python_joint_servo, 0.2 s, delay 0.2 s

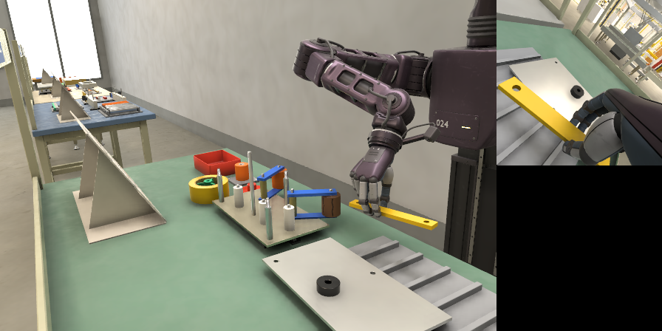R joints 104 14 -110 118 55 -68 104, 442 86 117, -2 8 -100, 97 23 0, 16, tips 14 23 104, 21 52 105, 6 52 105, -9 35 47, -18 35 43. Torso joints 657. Base. Camera 968 615 445, -42 -86 -30, -89 46 -7
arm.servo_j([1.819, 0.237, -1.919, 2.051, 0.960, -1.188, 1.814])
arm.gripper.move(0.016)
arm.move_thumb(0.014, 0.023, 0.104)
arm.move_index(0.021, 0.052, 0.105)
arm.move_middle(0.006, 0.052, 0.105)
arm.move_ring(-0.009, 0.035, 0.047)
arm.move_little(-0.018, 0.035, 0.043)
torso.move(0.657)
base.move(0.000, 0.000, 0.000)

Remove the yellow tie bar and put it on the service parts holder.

arm.servo_j([1.683, -0.035, -1.884, 1.822, 0.905, -1.214, 1.806])
arm.gripper.move(0.001)
arm.move_thumb(0.018, 0.052, 0.092)
arm.move_index(0.018, 0.037, 0.099)
arm.move_middle(0.005, 0.038, 0.098)
arm.move_little(-0.018, 0.035, 0.042)
torso.move(0.658)
